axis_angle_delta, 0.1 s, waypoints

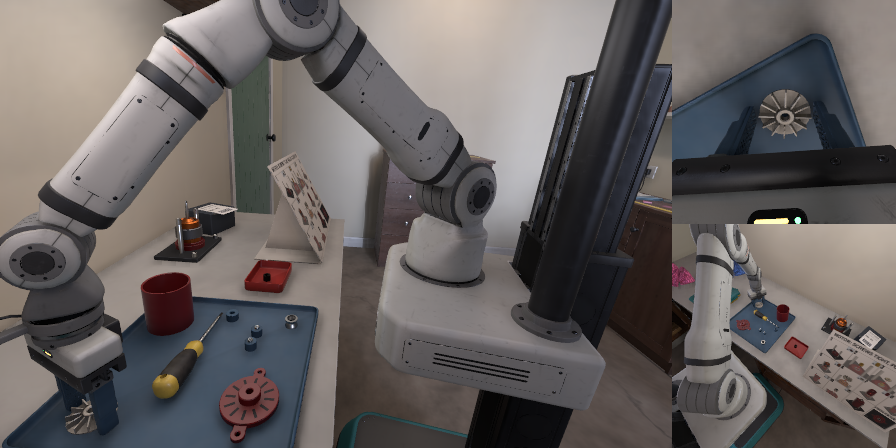R 510 381 796, 0 0 -100, 98 -22 0, 60. Base. Camera 156 613 1164, 19 -93 -31, -97 -22 6

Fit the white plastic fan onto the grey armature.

position: 0.0 0.0 0.0; rotation: 0.04 0.09 -1.00 0.7; gripper: 5.5
base: 0.0 0.0 0.0
